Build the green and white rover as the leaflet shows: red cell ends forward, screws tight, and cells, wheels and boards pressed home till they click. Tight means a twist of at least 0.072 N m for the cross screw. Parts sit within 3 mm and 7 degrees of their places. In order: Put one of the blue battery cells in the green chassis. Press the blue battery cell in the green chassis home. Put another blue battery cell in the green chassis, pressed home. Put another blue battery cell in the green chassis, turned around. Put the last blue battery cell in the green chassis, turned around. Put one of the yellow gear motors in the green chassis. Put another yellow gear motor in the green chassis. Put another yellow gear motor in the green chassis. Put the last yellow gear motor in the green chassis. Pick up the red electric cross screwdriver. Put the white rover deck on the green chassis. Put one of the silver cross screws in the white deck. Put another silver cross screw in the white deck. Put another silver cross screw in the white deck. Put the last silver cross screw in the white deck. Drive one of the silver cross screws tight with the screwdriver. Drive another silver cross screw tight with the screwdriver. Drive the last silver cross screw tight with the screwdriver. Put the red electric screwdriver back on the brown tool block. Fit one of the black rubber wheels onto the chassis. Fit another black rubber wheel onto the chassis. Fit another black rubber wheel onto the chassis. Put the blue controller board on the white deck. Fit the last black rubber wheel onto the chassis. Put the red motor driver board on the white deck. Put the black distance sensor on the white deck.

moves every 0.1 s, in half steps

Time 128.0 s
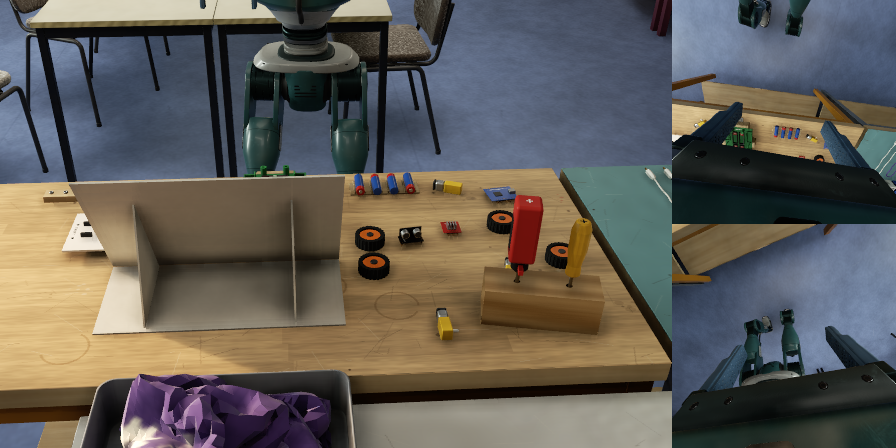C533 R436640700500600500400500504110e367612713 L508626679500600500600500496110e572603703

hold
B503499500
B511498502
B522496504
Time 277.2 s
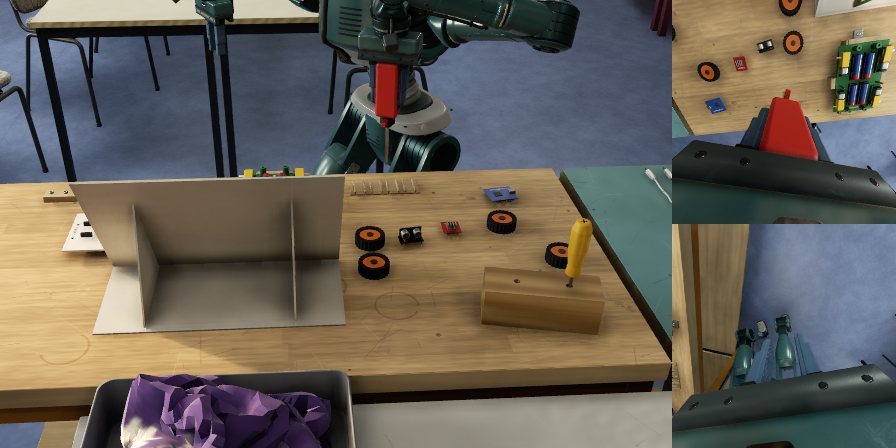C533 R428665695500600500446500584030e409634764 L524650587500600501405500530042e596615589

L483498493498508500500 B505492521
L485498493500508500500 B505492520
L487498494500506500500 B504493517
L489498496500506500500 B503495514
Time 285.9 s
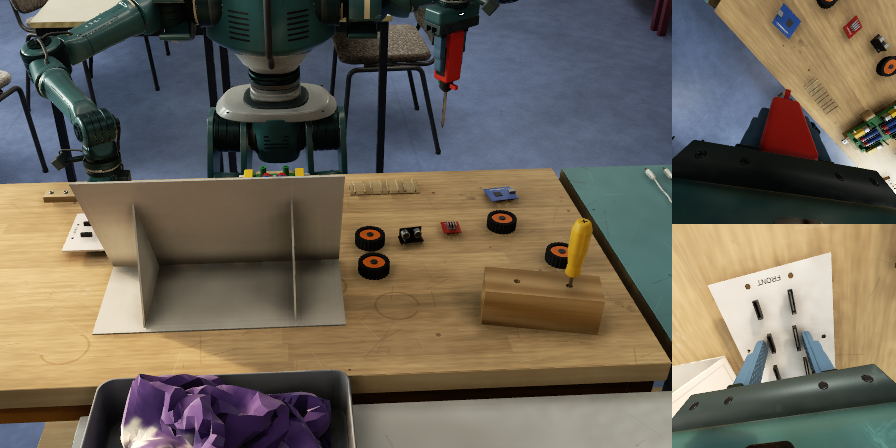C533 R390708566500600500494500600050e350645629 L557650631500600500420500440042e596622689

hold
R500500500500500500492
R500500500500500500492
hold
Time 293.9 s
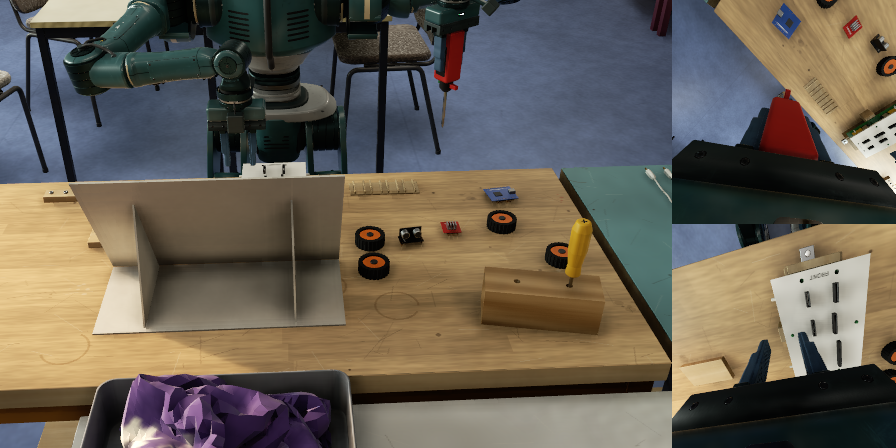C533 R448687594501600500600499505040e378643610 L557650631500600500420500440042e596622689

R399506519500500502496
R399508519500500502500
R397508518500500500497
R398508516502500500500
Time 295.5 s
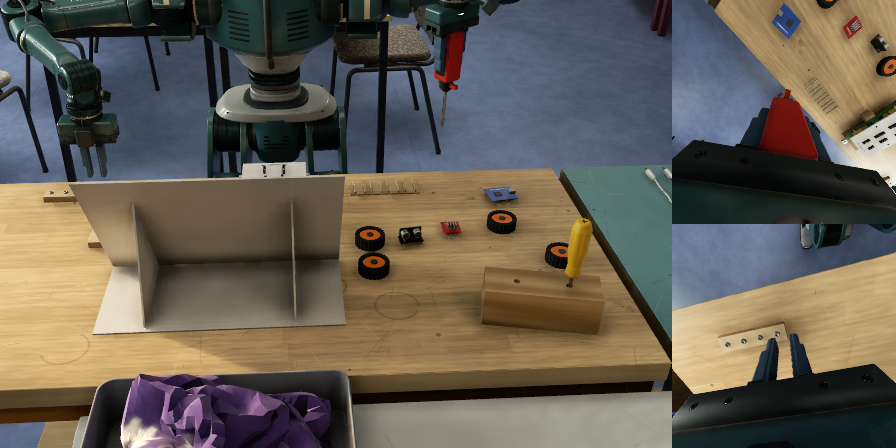C533 R372701606500600501600500505018e329636665 L557650631500600500420500440042e596622689

R486536500
R490526498
R492518499
hold
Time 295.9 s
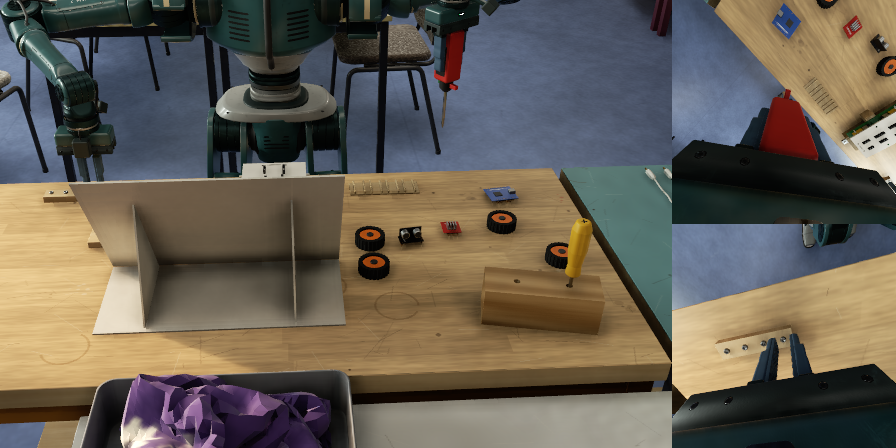C533 R370706606500600501600500505018e329636666 L557650631500600500420500440042e596622689

hold
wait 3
R500502500
R500504498498500500500
R499508496
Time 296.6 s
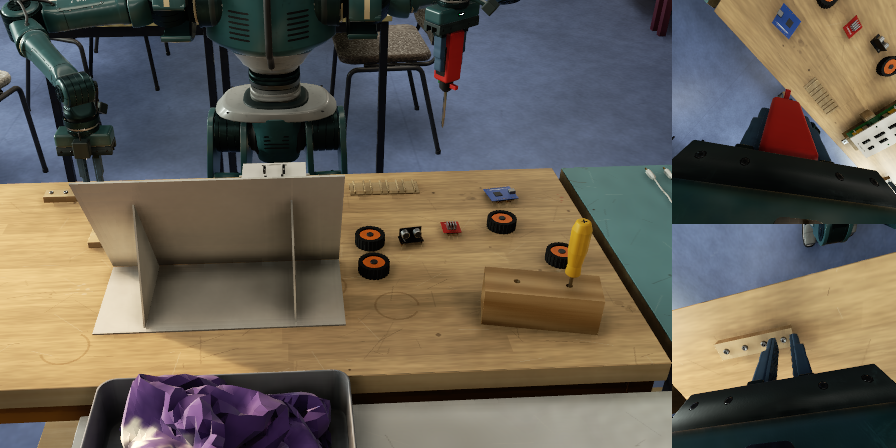C533 R371707605500600500600500505018e329637666 L557650631500600500420500440042e596622689

R499510496
R498512498
R500512498
R500508500
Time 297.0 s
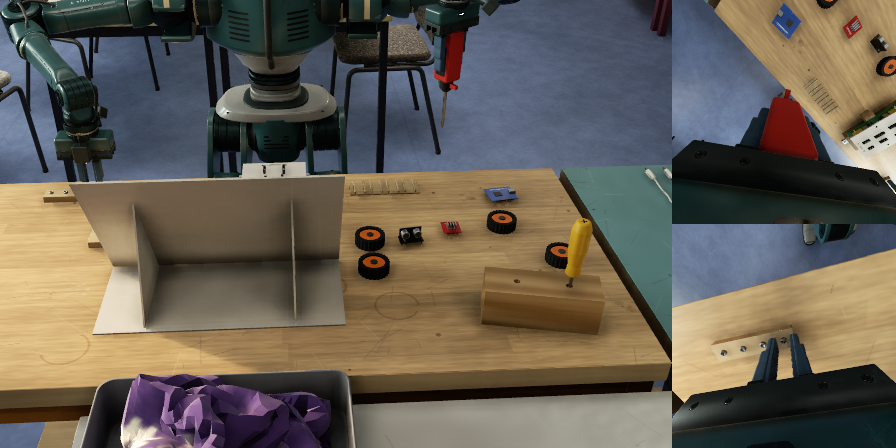C533 R370709605500600500600500505018e329637665 L557650631500600500420500440042e596622689

R500506500
hold
hold
hold
R500500500500500500497
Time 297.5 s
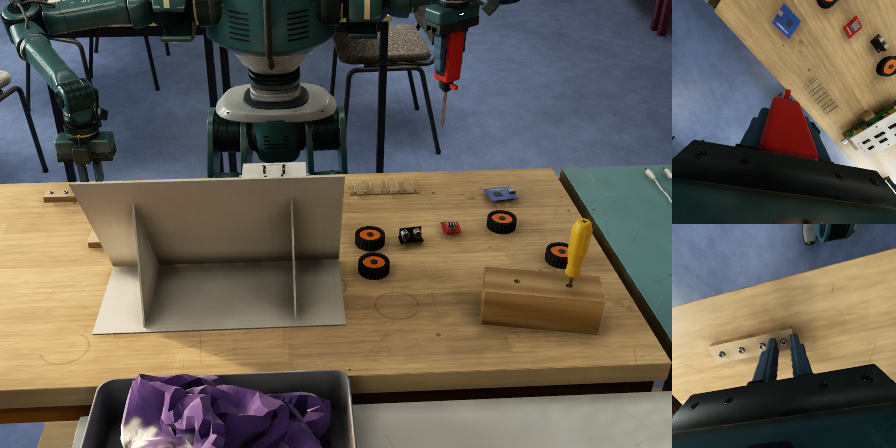C533 R370710605500600500600500505018e329637665 L557650631500600500420500440042e596622689

hold
R500500500500500500497
R500500500500500500497
R500500500500500500497
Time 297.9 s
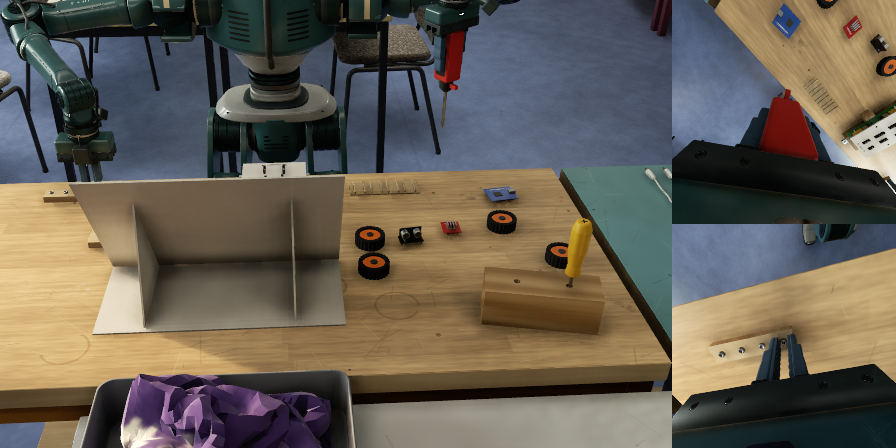C533 R370710605500600500600500505010e329637665 L557650631500600500420500440042e596622689

R500500500500500500497
hold
R500500500500500500497
hold
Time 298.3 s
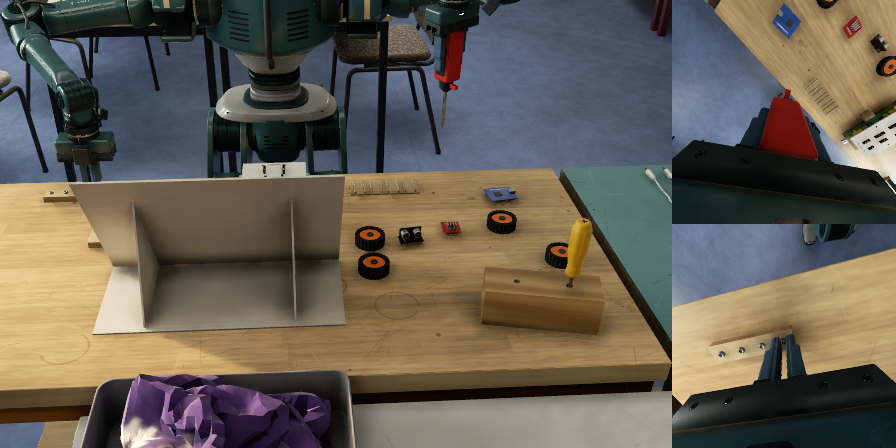C533 R370710605500600500600500505008e329637665 L557650631500600500420500440042e596622689

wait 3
R500496500
R498492500
R498488500
R500488500
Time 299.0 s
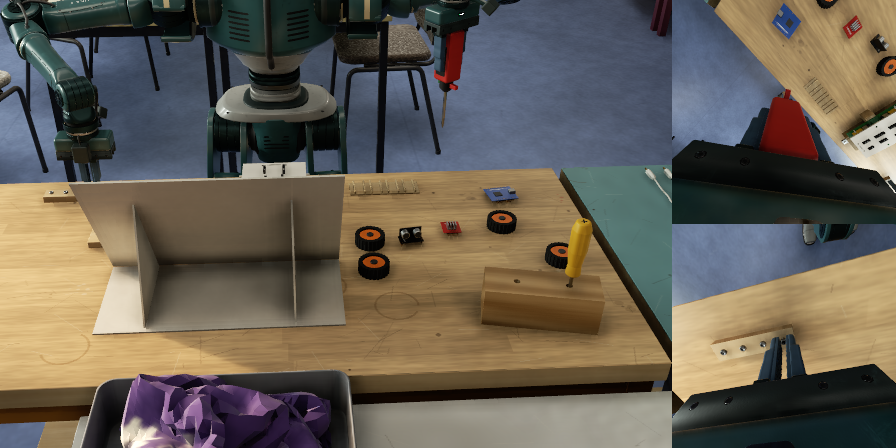C533 R370708604500600500600500505008e329637665 L557650631500600500420500440042e596622689

R500486500
R500484500
R500486500
R500490500
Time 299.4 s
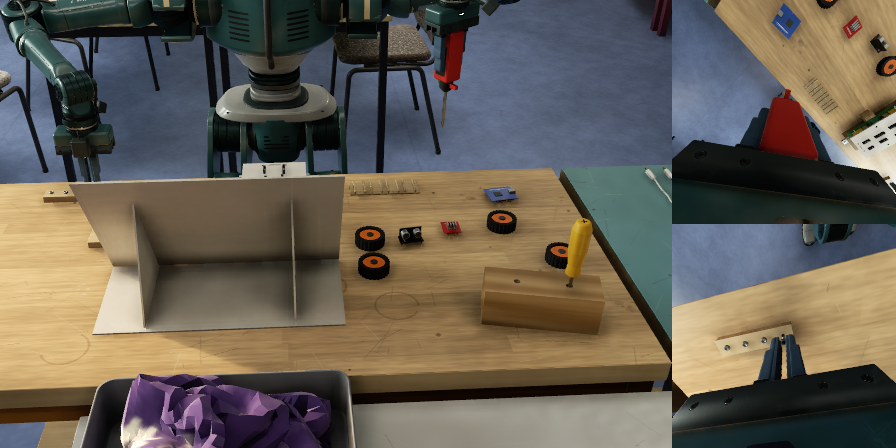C533 R370705604500600500600500505008e329636666 L557650631500600500420500440042e596622689

hold
hold
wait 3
R504494499
R509488497
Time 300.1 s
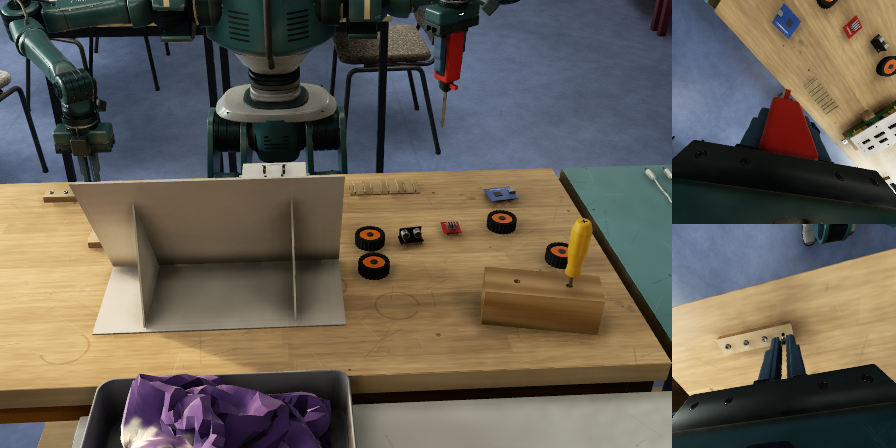C533 R371704604500600500600500505008e329636666 L557650631500600500420500440042e596622689

R513480496
R517476493
R526470490
R533464486e507498471
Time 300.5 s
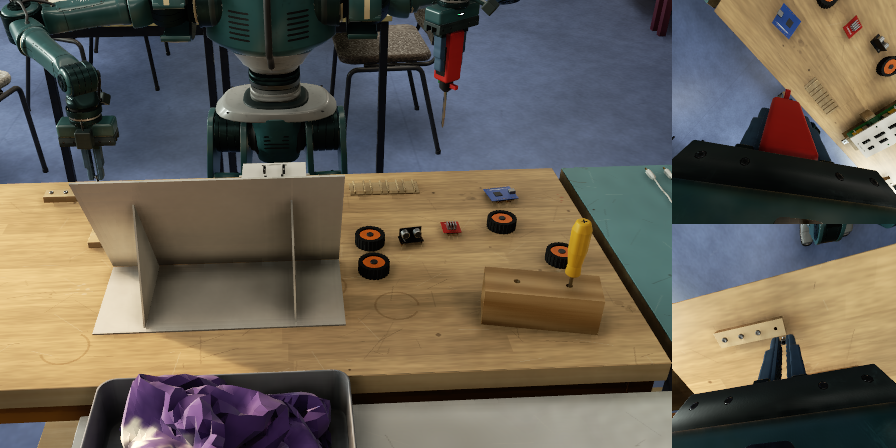C533 R374699603500600500600500505008e329637663 L557650631500600500420500440042e596622689

R546458482e512498457
R561454478
R578462475
R588474471
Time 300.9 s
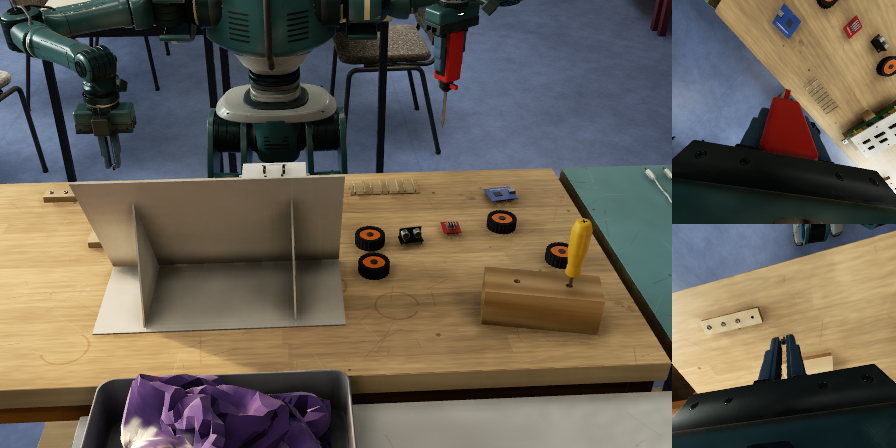C533 R387690599500600500600500505008e333637651 L558650631500600500420500440042e596623689

R593486468
R593490466
R593494466
R593498466
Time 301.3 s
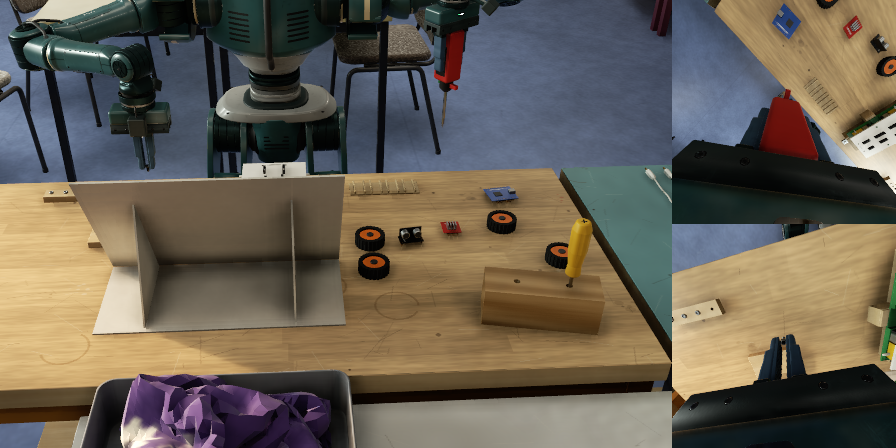C533 R406688592500600500600500505008e345641634 L558650631500600500420500440042e596623689

R593500468
R591500467
R591498467
R593498468
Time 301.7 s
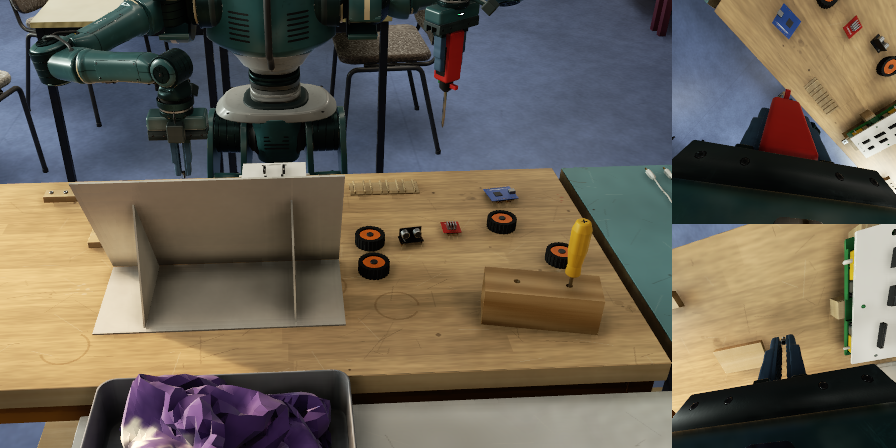C533 R426688585500600500600500505008e360642619 L557650631500600500420500440042e596623688

R593498468
R593498466
R596498464
R593498466
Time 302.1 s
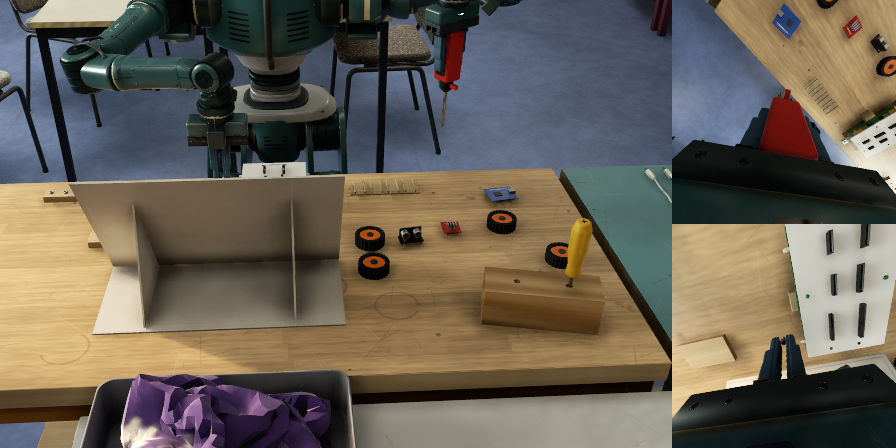C533 R446687577500600500600500505008e379642610 L557650631500600500420500440042e596623688

R593498468
R591496467
R585498466
R574502470
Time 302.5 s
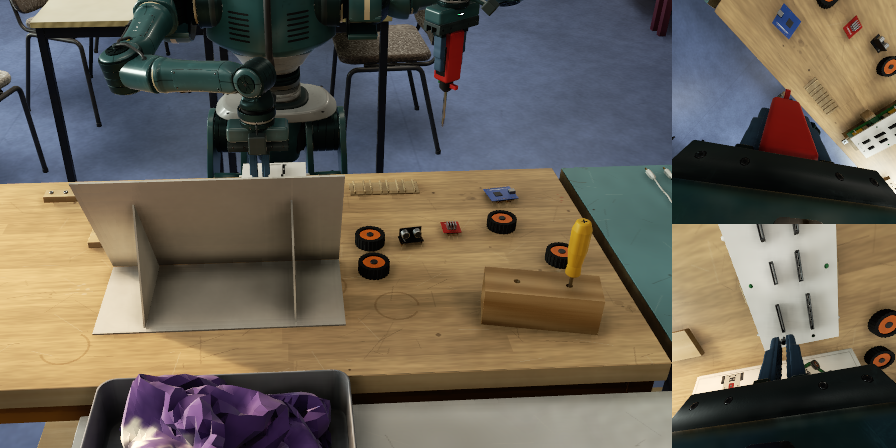C533 R465687571500600500600500505008e399640605 L558650631500600500420500440042e596623688

R559510476
R542520483
R522528490
R509530495
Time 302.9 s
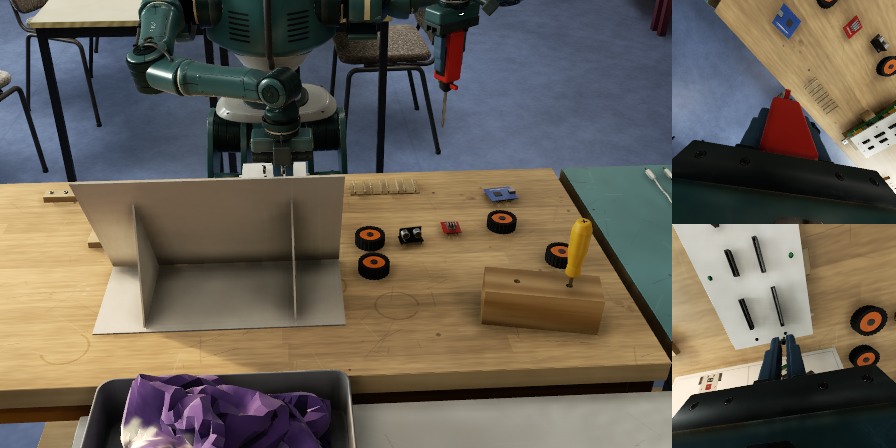C533 R474691567500600500600500505008e410641605 L558650631500600500420500440042e596623689

R500522500
R500516500
hold
hold
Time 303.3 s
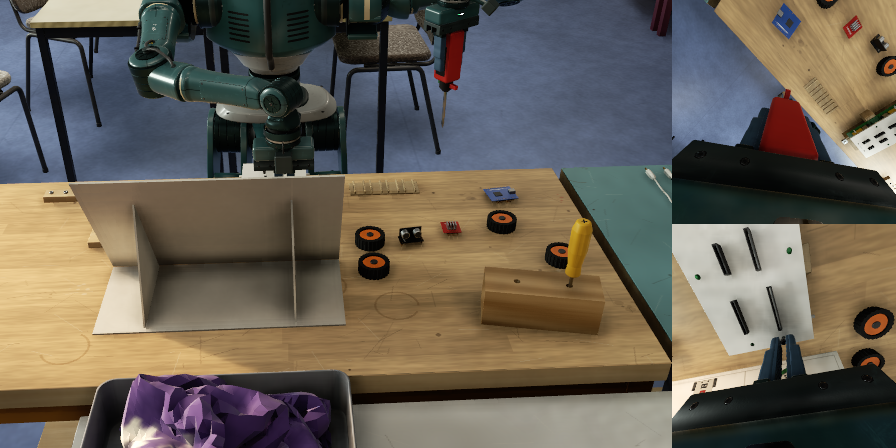C533 R475694567500600500600500505008e410643606 L557650631500600500420500440042e596623689

R498500502
hold
hold
hold
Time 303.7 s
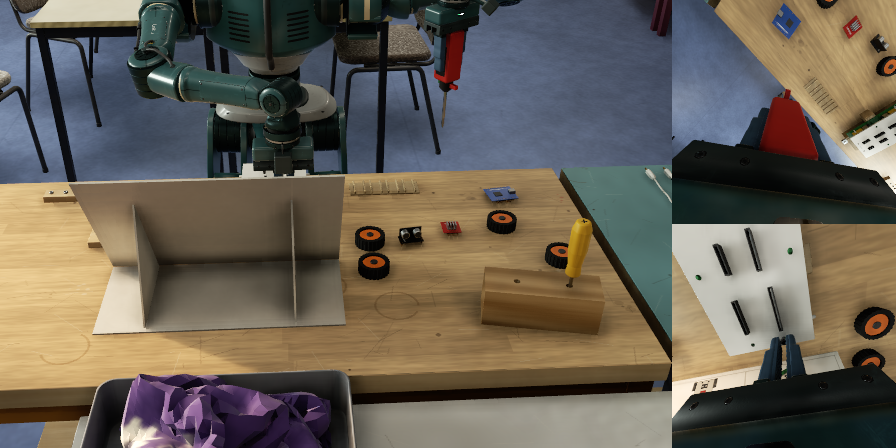C533 R474694567500600500600500505008e410643606 L557650631500600500420500440042e596623689

R500500498
R500502498
hold
R500502500
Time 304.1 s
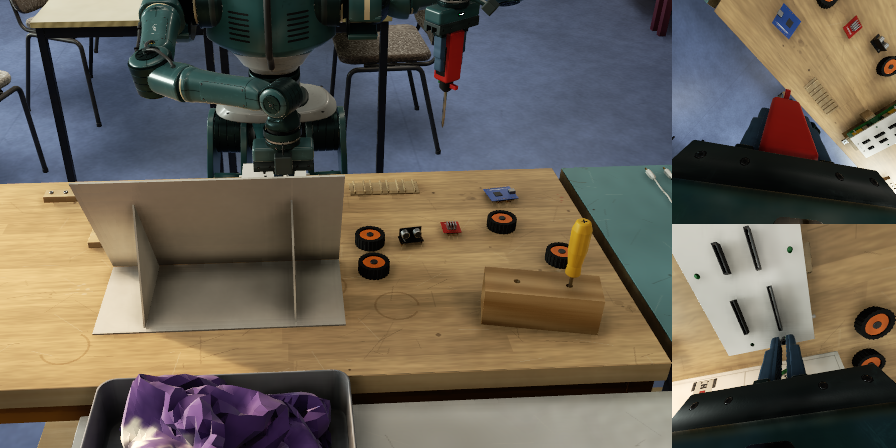C533 R474695567500600500600500505008e410643606 L558650631500600500420500440042e596623689

R502504502
R502506502
R500506500
R500506500
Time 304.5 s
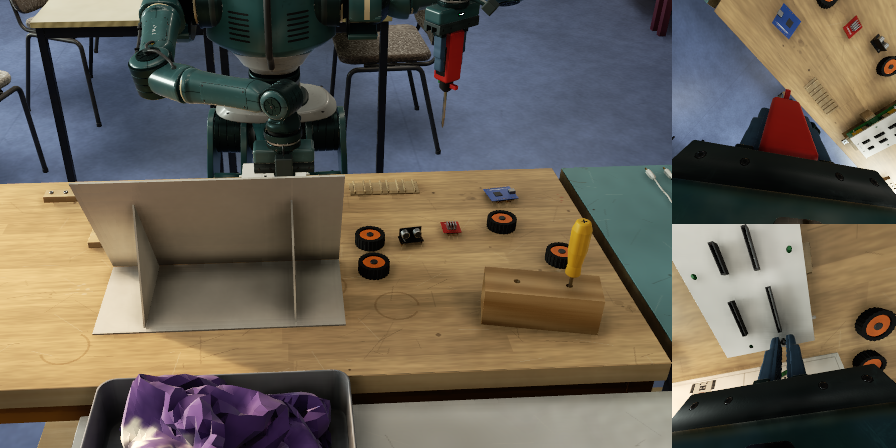C533 R475696567500600500600500505008e410643606 L557650631500600500420500440042e596623689

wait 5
R500502500
R500502500500500500509
hold
hold
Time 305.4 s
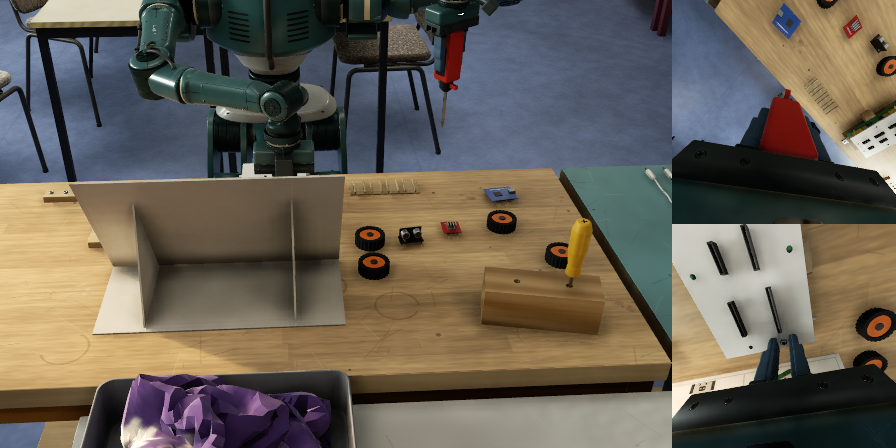C533 R475696567500600500600500505017e411643606 L558650631500600500420500440042e596623689

hold
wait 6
R500492500
R498484500
R489476502
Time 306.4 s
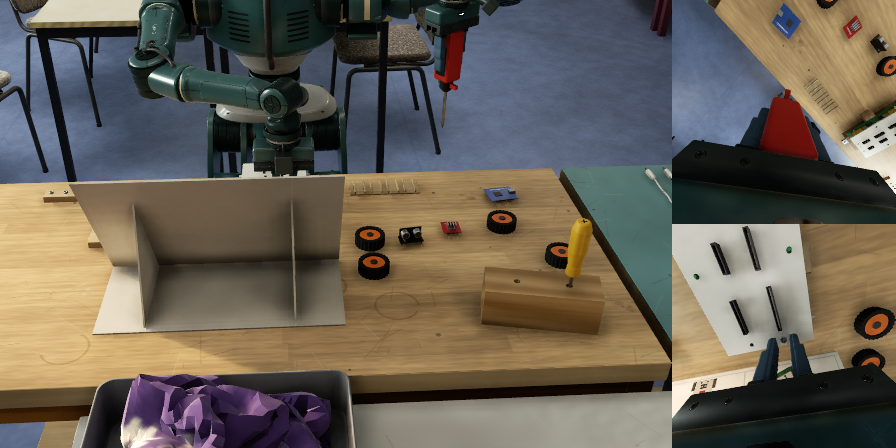C533 R474694567500600500600500505017e410643606 L558650631500600500420500440042e596623689

R479472506
R459474513
R442482520
R422490527
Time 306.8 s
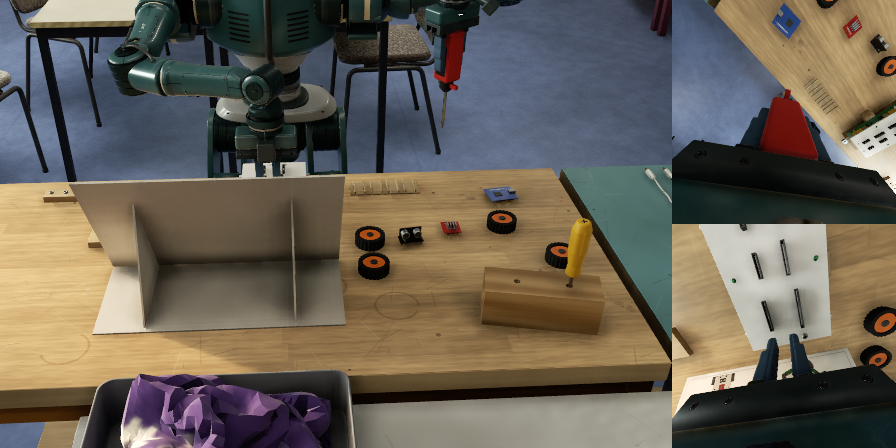C533 R465689570500600499600500505017e401641605 L558650631500600500420500440042e596623689

R412496529
R405502532
R404504536
R400506537
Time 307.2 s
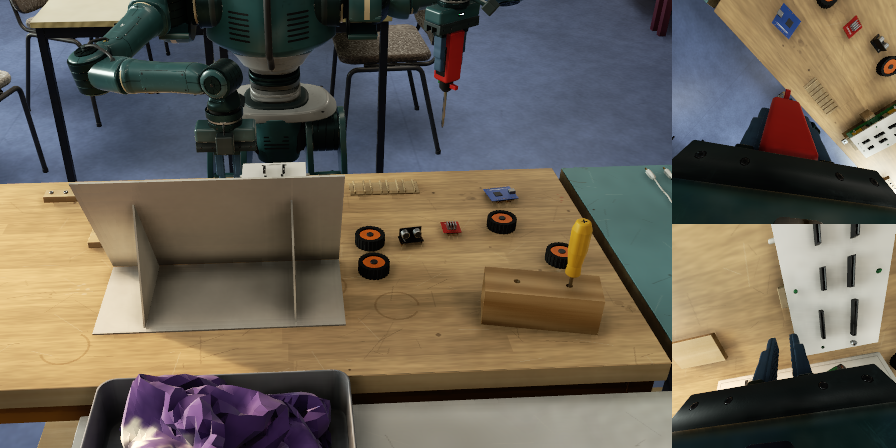C533 R445690577500600499600500505017e380643609 L557650631500600500420500440042e596623689

R400506535
R400506535
R402506537
R404508536
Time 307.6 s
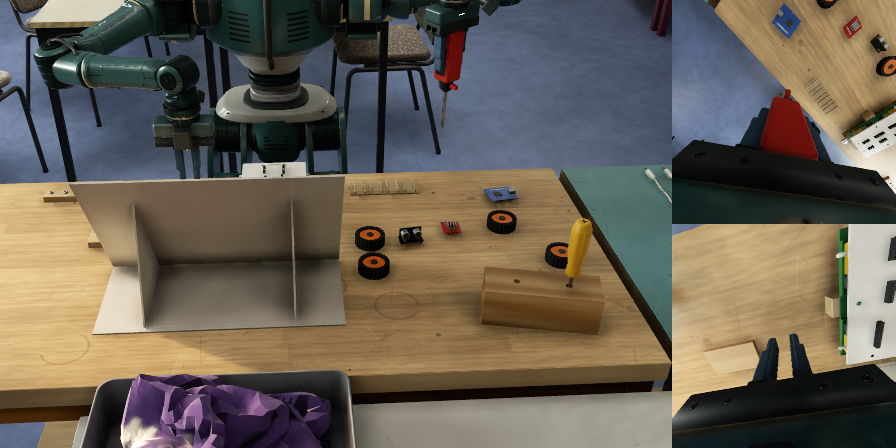C533 R424691584500600499600500505017e361643619 L557650631500600500420500440042e596623689

R407508534
R405508534
R403508534
R401508533
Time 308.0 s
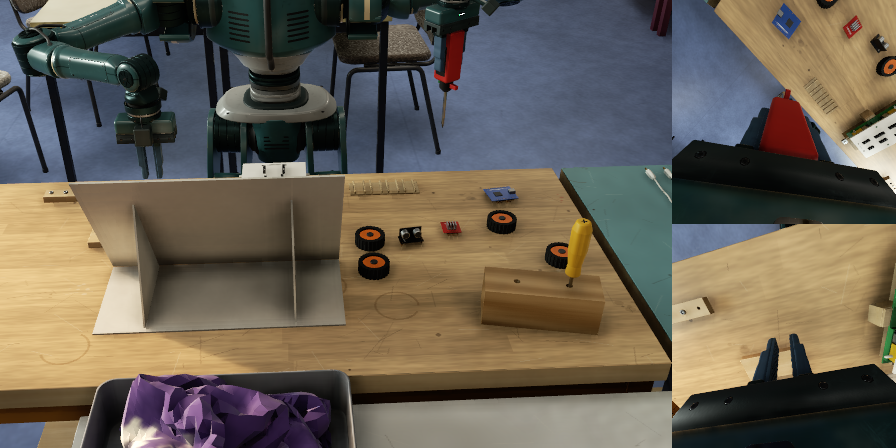C533 R404693592500600499600500505017e345642634 L557650631500600500420500440042e596623689

R405508532
R403508532
R403506532
R402504536
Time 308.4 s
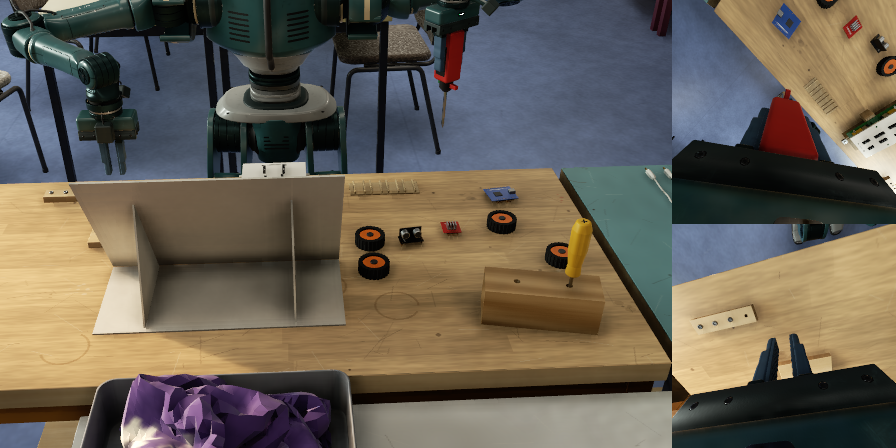C533 R384694598500600500600500505017e334639651 L557650631500600500420500440042e596623689

R407506534
R413516531
R426528526
R449540515
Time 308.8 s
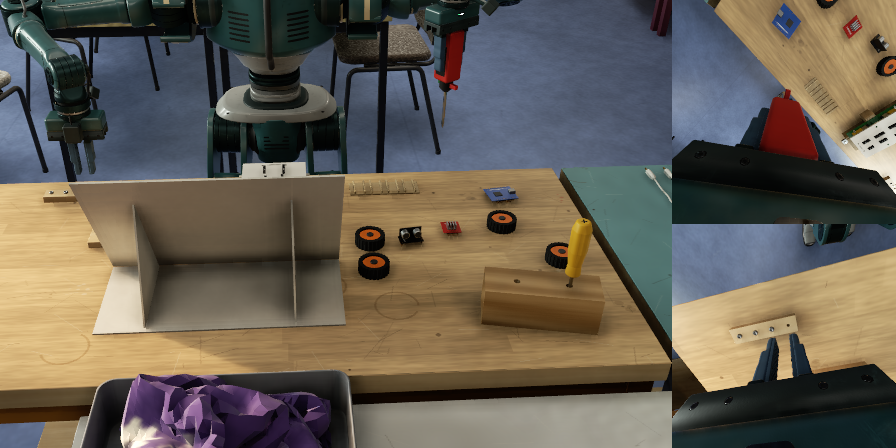C533 R367698604500600500600500505017e328635667 L557650631500600500420500440042e596623689

R471546505
R486542500
R492534501
R494526499
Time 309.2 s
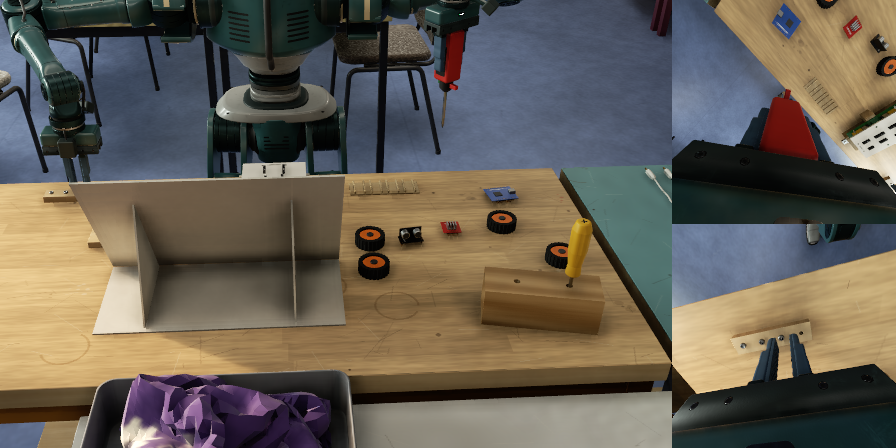C533 R364706605500600500600500505017e328635669 L557650631500600500420500440042e596623689

R496522499
R498518500
R498512500
R498506500
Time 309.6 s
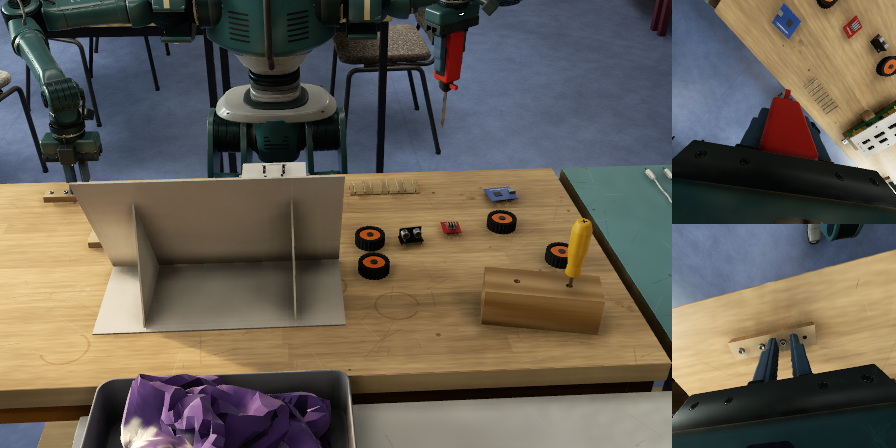C533 R363710604500600500600500505017e328636668 L557650631500600500420500440042e596623689

hold
hold
R500502500500500500497
hold
R500502500500500500497
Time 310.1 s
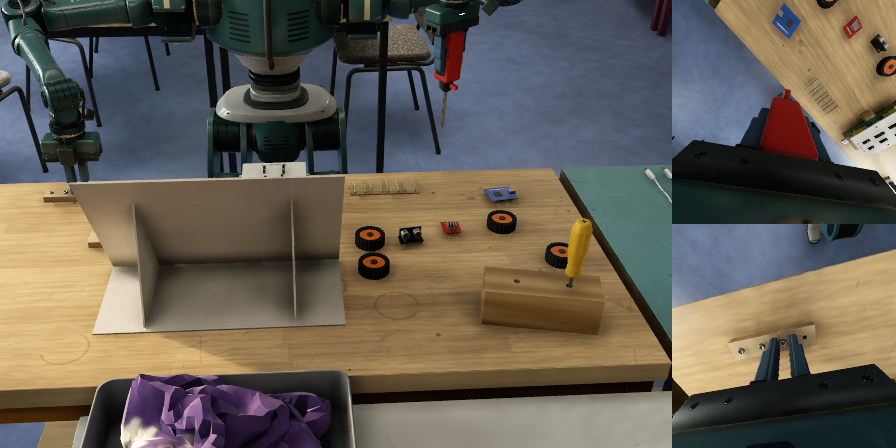C533 R363710604500600500600500505013e328636668 L558650631500600500420500440042e596623689

R500502500500500500497
R498502500500500500497
R498502500500500500497
hold
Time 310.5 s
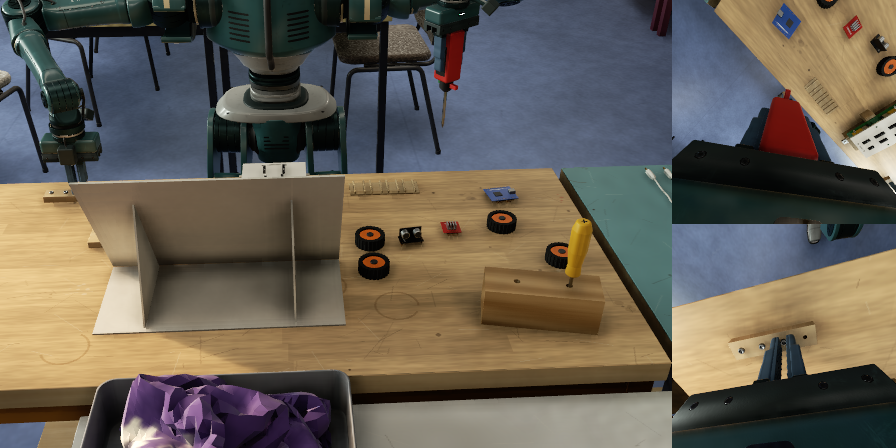C533 R363710604500600500600500505008e328636668 L558650631500600500420500440042e596623689

hold
hold
R500502500500500500497
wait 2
R500494500
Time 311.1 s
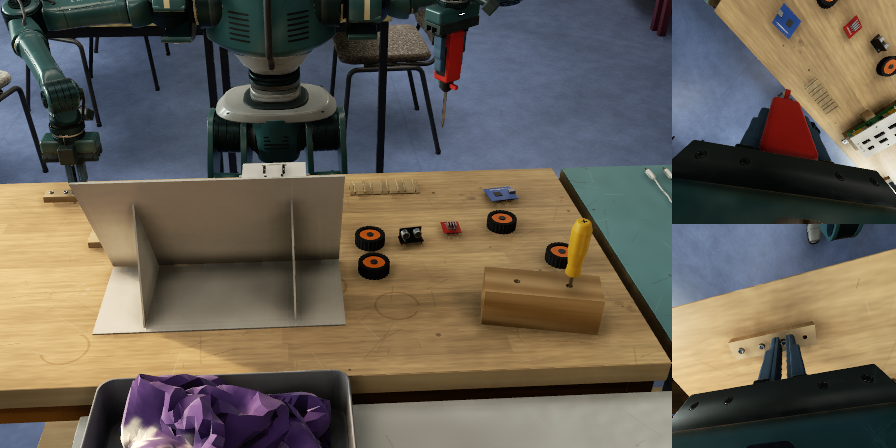C533 R363710604500600500600500505008e328636668 L558650631500600500420500440042e596623689

R500486500
R500476500
R504470501
R516462501
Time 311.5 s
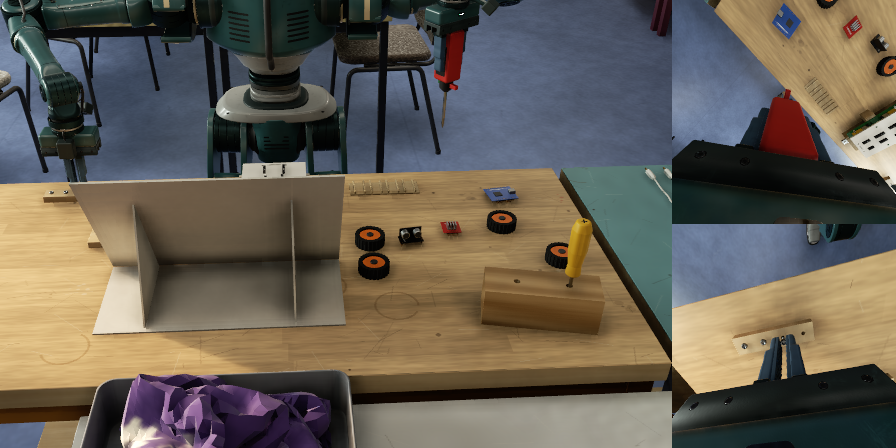C533 R363705604500600500600500505008e328635669 L557650631500600500420500440042e596623689

R530456501
R547450500
R561446501e506498468
R577450503e510500457
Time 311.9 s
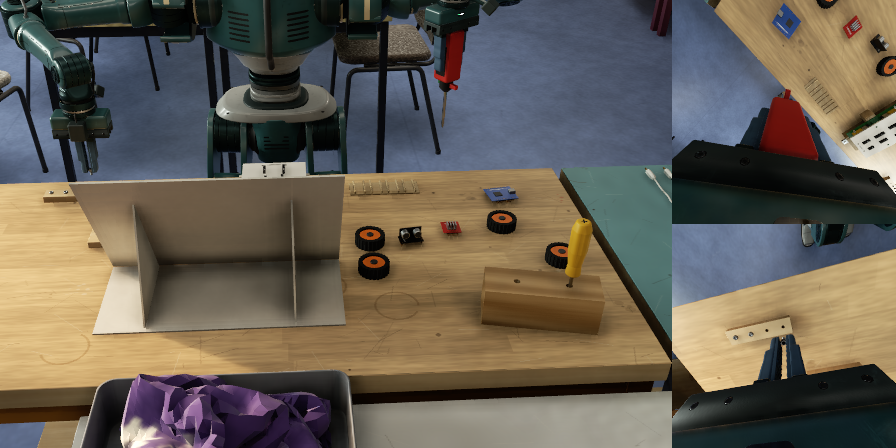C533 R372695605500600500600500505008e329635666 L557650631500600500420500440042e596623689

R588460505
R599476505
R601488504
R603492506
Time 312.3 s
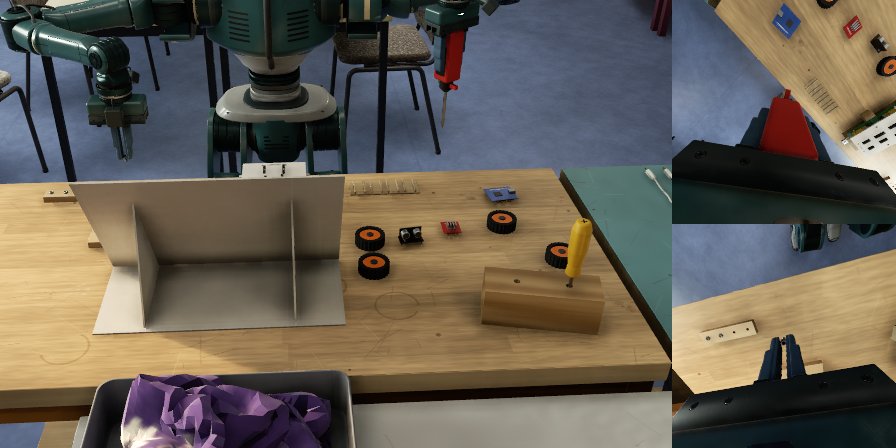C533 R392689606500600500600500505008e333637652 L557650631500600500420500440042e596622689

R602494508
R602496508
R602498508e562512415
R602500508
